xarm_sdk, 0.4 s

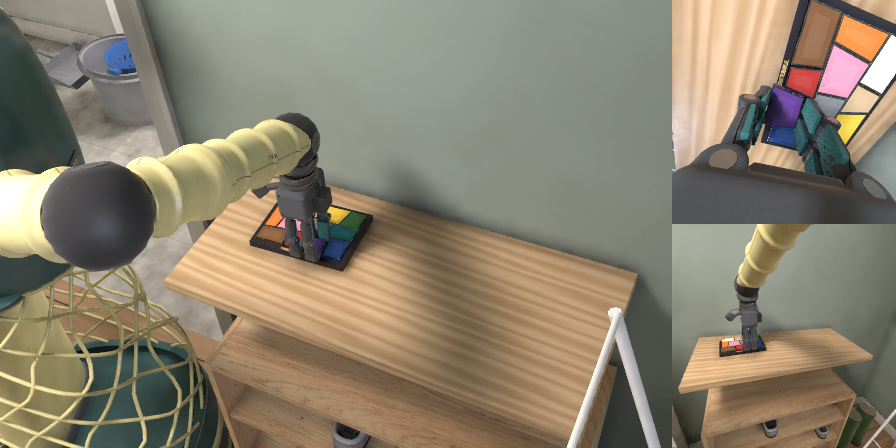R 615 -55 41, 0 0 -100, 35 94 0, 43. Base. Camera 840 -1040 1076, -12 70 -71, 99 8 -10
arm.set_servo_cartesian([614.9, -55.4, 40.7, 180.0, 0.0, 159.7])
arm.set_gripper_position(324)
base.move(0.0, 0.0, 0.0)

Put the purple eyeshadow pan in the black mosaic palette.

arm.set_servo_cartesian([617.4, -50.8, 40.0, 180.0, 0.0, 160.2])
arm.set_gripper_position(294)
base.move(0.2, 0.0, 0.0)
